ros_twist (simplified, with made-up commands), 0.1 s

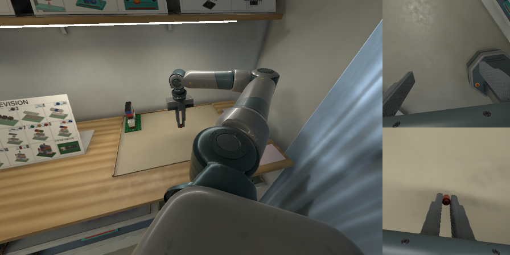R 310 -629 78, 0 0 -100, -83 -56 0, 15. L 494 489 425, 0 0 -100, 0 -100 0, 128. Base. Head -72 41. Camera 77 -81 579, 23 -72 -66, -95 -30 0

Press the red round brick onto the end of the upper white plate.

right_twist: {linear: {x: 0.247, y: 0.036, z: 0.066}, angular: {x: 0.00, y: 0.00, z: 0.00}}
right_gripper: {position: 0.000}
left_twist: {linear: {x: 0.000, y: 0.000, z: 0.000}, angular: {x: 0.00, y: 0.00, z: 0.00}}
left_gripper: {position: 0.128}
cmd_vel: {linear: {x: 0.000, y: 0.000}, angular: {z: 0.00}}
head: {pan: 0.00, tilt: 0.00}
